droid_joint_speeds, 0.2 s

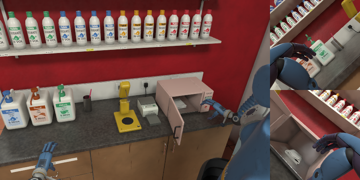R joints 35 119 -105 133 -64 -71 155, 274 -718 981, 67 -31 -67, 61 -28 74, 99, tips 15 -16 142, 23 99 143, 6 98 142, -11 100 137. L joints 40 20 -25 66 109 -45 -76, 938 119 926, 42 -64 -65, -35 54 -76, 116, tips 15 27 139, 23 -111 142, 6 -111 142, -10 -112 137. Torso joints 474. Camera 176 569 1821, 42 -76 -50, -87 -49 3

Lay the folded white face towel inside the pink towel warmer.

done
